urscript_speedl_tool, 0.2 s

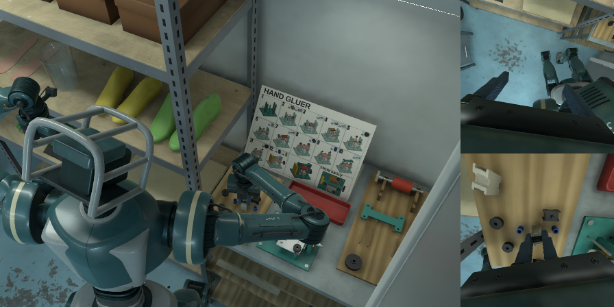R 18 1370 870, 0 100 0, 98 0 -19, 19. L -515 989 810, 0 100 0, 88 0 -47, 110. Base. Camera 1421, -2 79 62, 100 2 0

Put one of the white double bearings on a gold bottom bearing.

speedl(in_tool([-0.001, 0.002, -0.057, 0.00, 0.00, 0.00]), a=5) # right
rq_move(222) # right
speedl(in_tool([0.000, 0.000, 0.000, 0.00, 0.00, 0.00]), a=5) # left
rq_move(0) # left
set_base([0.000, 0.000, 0.00])
